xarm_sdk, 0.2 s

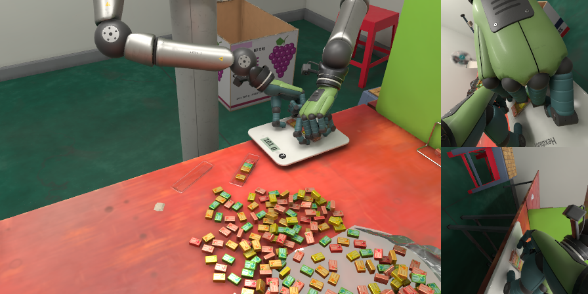R 446 178 19, 65 10 -75, -16 99 -1, 32, tips 15 14 108, 16 79 107, 6 44 74, -10 40 66, -22 39 59. L 525 207 18, 39 16 -91, -34 94 2, 30, tips 16 -15 107, 16 -78 108, 6 -43 74, -10 -41 65, -22 -40 59. Camera 1249 -231 623, -77 19 -61, 25 97 -1
right.set_servo_cartesian([445.7, 178.0, 19.0, -179.0, 41.4, -170.2])
right.set_gripper_position(281)
right.move_thumb(15.2, 14.4, 107.6)
right.move_index(15.8, 78.8, 107.3)
right.move_middle(6.4, 43.5, 74.1)
right.move_ring(-9.7, 39.8, 65.6)
right.move_little(-21.6, 39.0, 58.9)
left.set_servo_cartesian([524.8, 207.2, 17.9, 178.9, 25.0, -160.6])
left.set_gripper_position(270)
left.move_thumb(15.8, -15.3, 107.1)
left.move_index(16.3, -78.3, 107.9)
left.move_middle(6.0, -43.2, 74.0)
left.move_ring(-9.9, -41.0, 64.7)
left.move_little(-21.8, -40.0, 58.8)

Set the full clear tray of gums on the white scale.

right.set_servo_cartesian([445.6, 178.0, 18.9, -179.1, 41.4, -170.3])
right.move_thumb(15.7, 14.0, 107.5)
right.move_index(15.8, 78.9, 107.2)
right.move_middle(6.4, 43.6, 74.4)
right.move_ring(-9.8, 39.9, 65.0)
right.move_little(-21.6, 38.8, 59.5)
left.set_servo_cartesian([525.0, 207.1, 17.9, 178.9, 25.0, -160.7])
left.set_gripper_position(275)
left.move_thumb(15.7, -15.2, 107.1)
left.move_index(16.4, -78.4, 107.9)
left.move_middle(6.1, -43.2, 73.4)
left.move_ring(-9.9, -40.0, 65.7)
left.move_little(-20.8, -38.9, 59.5)
